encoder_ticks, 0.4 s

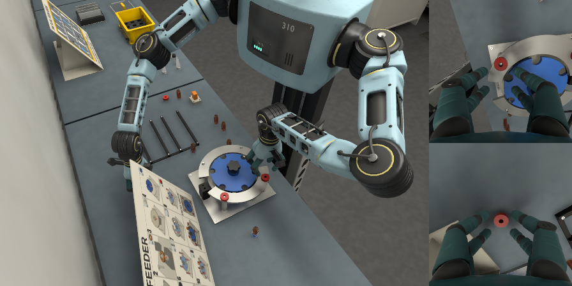R joints 59 28 -88 61 -109 65 2, 527 -195 877, 0 1 -100, -82 -57 -1, 34, tips 19 -25 131, 19 25 131, -19 25 131, -19 -25 131. L joints 75 38 -118 136 54 -74 -100, 234 99 973, 0 0 -100, 90 -44 0, 40, tips 19 28 131, 19 -29 131, -19 -28 131, -19 28 131. Torso joints 877. Base. Camera 742 396 1753, -46 -47 -76, -70 71 -2
2715,2363,1045,2738,811,2789,2071,34,19,-25,131,19,25,131,-19,25,131,-19,-25,131,2903,2476,702,3593,2661,1205,914,40,19,28,131,19,-29,131,-19,-28,131,-19,28,131,877,0,0,2048

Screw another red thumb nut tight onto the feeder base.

2707,2355,1044,2717,812,2777,2060,33,19,-25,131,19,24,132,-19,24,131,-19,-25,131,2903,2476,702,3593,2661,1205,914,40,19,28,131,19,-29,131,-19,-28,131,-19,28,131,877,0,0,2048
